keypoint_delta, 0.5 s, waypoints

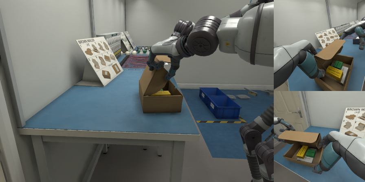R 148 180 940, 2 82 -57, -100 0 -5, 90, tips 21 2 153, 30 113 155, 6 113 155. L 89 164 711, -9 86 50, 77 38 -51, 34, tips 22 -21 153, 21 -97 155, 9 -54 93. Base. Camera 332, 0 32 95, 100 0 0

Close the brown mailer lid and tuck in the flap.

R519531501497500500506500500t500500500i500500500m500499500 L557535503427494501449477497t501499500i500503500m500500500 B500500500
